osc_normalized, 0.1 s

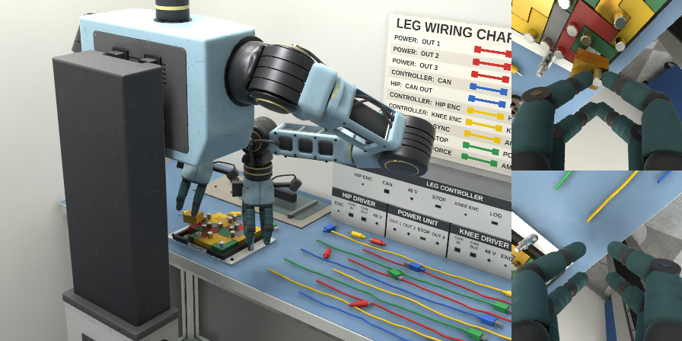R 209 -71 101, 0 1 -100, -69 -73 -1, 20, tips 19 -18 131, 19 18 131, -19 18 131, -19 -18 131. L 224 149 95, -13 24 -96, -82 -57 -3, 5, tips 19 11 130, 19 -10 131, -19 -5 129, -19 5 129. Base. Camera -854 -944 787, 72 59 -37, 64 -77 1

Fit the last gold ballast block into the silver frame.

[0.000, 0.000, 0.000, 0.000, 0.000, 0.000, 0.64, 0.000, 0.000, 0.000, 0.000, 0.000, 0.000, 0.000, 0.000, 0.000, 0.000, 0.000, 0.000, -0.009, 0.014, -0.020, 0.005, -0.013, -0.066, 1.00, 0.000, 0.000, 0.000, 0.000, 0.000, 0.000, 0.000, 0.000, 0.000, 0.000, 0.000, 0.000, 0.000, 0.000, 0.000]
